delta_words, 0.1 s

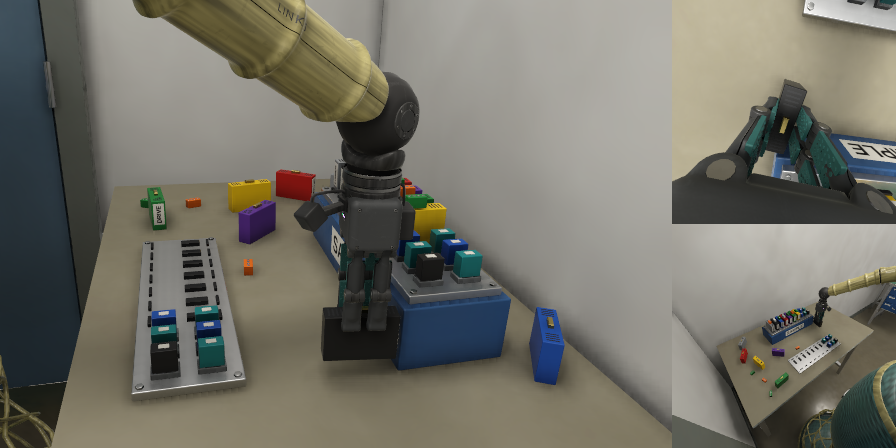R 47 338 592, 0 100 0, -13 0 99, 25. Base. Camera 435, 2 37 93, 100 -5 0

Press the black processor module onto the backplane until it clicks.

R left 12 away 11 ccw 10 close 25 B500500500
